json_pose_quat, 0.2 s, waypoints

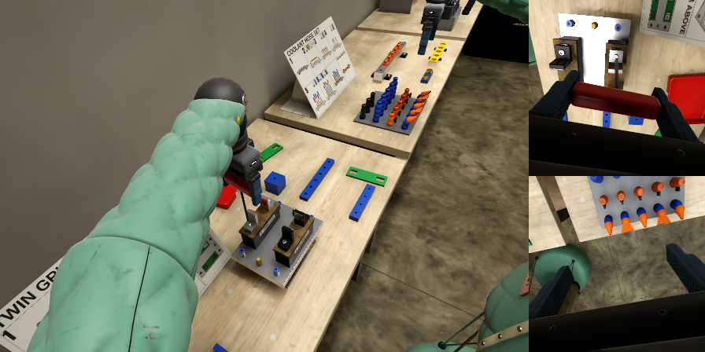R 513 -671 318, 0 0 -100, 0 -100 0, 110. L 702 91 272, 0 0 -100, 99 -16 0, 83. Base. Camera 376 408 738, 45 -56 -70, -83 -54 -11
{"right": {"position": [0.513, -0.671, 0.318], "rotation": [0.001, -1.000, 0.000, 0.002], "gripper": 0.110}, "left": {"position": [0.702, 0.091, 0.272], "rotation": [0.001, 0.761, 0.648, 0.001], "gripper": 0.083}, "base": [0.000, 0.000, 0.000]}

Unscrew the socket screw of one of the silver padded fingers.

{"right": {"position": [0.512, -0.671, 0.318], "rotation": [0.001, -1.000, 0.000, 0.001]}, "left": {"position": [0.700, 0.092, 0.283], "rotation": [0.000, 0.868, 0.497, 0.001], "gripper": 0.060}}
